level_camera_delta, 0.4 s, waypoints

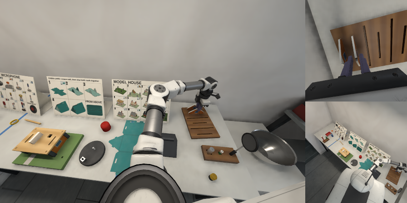R 342 573 511, 0 100 0, 5 0 -100, 20. Base. Camera 651, 0 70 71, 100 0 0

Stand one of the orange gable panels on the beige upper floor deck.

R500524500500499501500 B500500500
